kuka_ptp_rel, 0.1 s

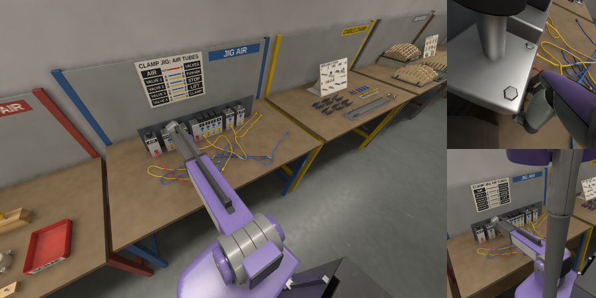R joints 11 81 235 -23 -72 110, 793 -204 33, 34 19 -92, -30 -91 -29, 0, tips 19 36 104, 20 58 104, 7 33 70, -8 29 64, -17 31 57. Torso joints 708. Base. Camera 17 118 838, 51 -45 -73, -66 -75 0

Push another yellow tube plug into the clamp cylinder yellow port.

PTP_REL {A1 -0.04, A2 0.07, A3 -1.2, A4 0.00, A5 -0.07, A6 0.02}
SET_thumb({thumb_x -1.0, thumb_y -4.0, thumb_z 1.1})
SET_index({index_x -1.4, index_y 4.1, index_z 2.1})
SET_ring({ring_x -0.7, ring_y -0.3, ring_z 1.5})
SET_little({little_x -2.0, little_y 0.0, little_z 0.0})
